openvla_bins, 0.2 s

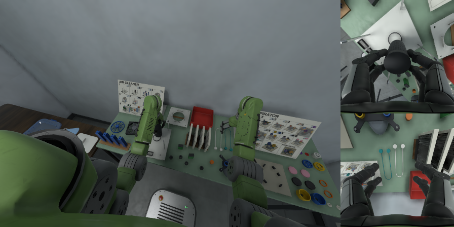R 387 116 763, 0 62 78, -96 -22 17, 78, tips 18 -47 146, 18 47 147, -18 47 147, -18 -47 147. L -89 98 815, 1 61 79, 72 -55 42, 39, tips 19 27 146, 18 -28 146, -18 -27 146, -18 27 146. Base. Head 16 52. Camera 882, 0 -62 -79

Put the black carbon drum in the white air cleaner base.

128 128 128 128 128 128 158 128 128 128 128 128 128 128 128 128 128 128 128 118 139 146 128 128 128 50 128 128 128 128 128 128 128 128 128 128 128 128 128 128 128 128 128
